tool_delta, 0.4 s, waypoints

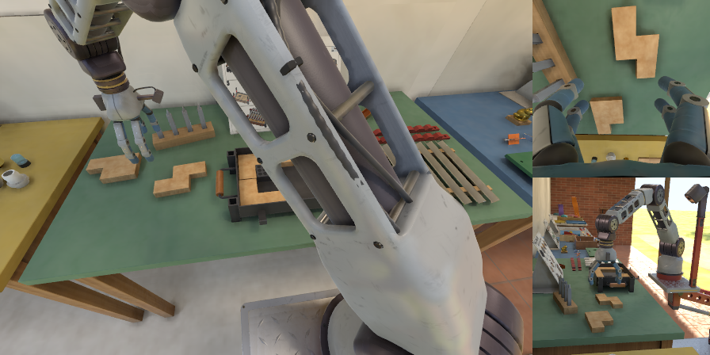R -322 369 443, 1 100 0, 19 0 -98, 105, tips 18 -61 147, 18 60 147, -18 60 147, -18 -61 147. Base. Camera 503, 0 76 65, 100 0 0

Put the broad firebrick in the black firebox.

R411472516500499496511t500495499i500506500m500506499r500494499 B500500500
